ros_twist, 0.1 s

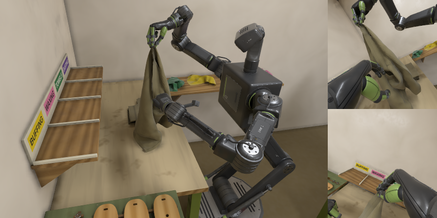R 479 -118 542, 40 33 -85, 91 -1 42, 0, tips 14 39 126, 24 49 125, 7 52 128, -10 43 56, -22 42 51. L 457 19 277, 0 -59 -81, -22 79 -58, 43, tips 15 -18 125, 24 -76 126, 6 -76 125, -10 -40 66, -22 -39 60. Base. Camera 659 944 844, -18 -83 -52, -98 21 1

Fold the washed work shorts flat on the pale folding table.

right_twist: {linear: {x: 0.000, y: 0.000, z: 0.000}, angular: {x: 0.00, y: 0.00, z: 0.00}}
right_gripper: {position: 0.000}
right_thumb: {thumb_x: 0.000, thumb_y: 0.000, thumb_z: 0.000}
right_index: {index_x: 0.000, index_y: 0.000, index_z: 0.000}
right_middle: {middle_x: 0.000, middle_y: 0.000, middle_z: 0.000}
right_ring: {ring_x: 0.000, ring_y: 0.000, ring_z: 0.000}
right_little: {little_x: 0.000, little_y: 0.000, little_z: 0.000}
left_twist: {linear: {x: 0.004, y: -0.067, z: 0.002}, angular: {x: -0.13, y: -0.34, z: -0.23}}
left_gripper: {position: 0.043}
left_thumb: {thumb_x: 0.000, thumb_y: 0.000, thumb_z: 0.000}
left_index: {index_x: 0.000, index_y: 0.000, index_z: 0.000}
left_middle: {middle_x: 0.000, middle_y: 0.000, middle_z: 0.000}
left_ring: {ring_x: 0.000, ring_y: 0.000, ring_z: 0.000}
left_little: {little_x: 0.000, little_y: 0.000, little_z: 0.000}
cmd_vel: {linear: {x: 0.000, y: 0.000}, angular: {z: 0.00}}
